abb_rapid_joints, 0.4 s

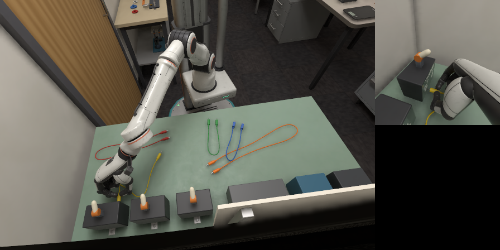R joints 38 37 69 -48 47 81, 674 -560 34, 43 -9 -90, -20 -98 0, 0, tips 24 51 155, 26 78 157, 9 63 92, -14 60 82, -31 58 74. Torso joints 287. Base. Camera 927 -282 748, -56 8 -82, 27 96 -9
MoveAbsJ [38.3,36.9,69.2,-48.1,46.8,80.7], vmax, fine, tool0;
g_MoveTo 0.0;
Set_thumb [24.3,51.1,154.6];
Set_index [26.0,78.0,157.2];
Set_middle [9.3,62.7,91.6];
Set_ring [-14.1,60.0,81.7];
Set_little [-31.0,58.1,73.9];
Set_torso [287.1];
Set_base [0.0,0.0,0.0];

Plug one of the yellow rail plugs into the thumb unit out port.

MoveAbsJ [38.0,37.9,67.6,-48.1,47.5,80.3], vmax, fine, tool0;
Set_thumb [24.7,54.2,153.4];
Set_index [26.0,74.9,155.8];
Set_middle [9.2,62.7,91.9];
Set_ring [-14.3,60.0,81.3];
Set_little [-30.4,58.2,74.0];
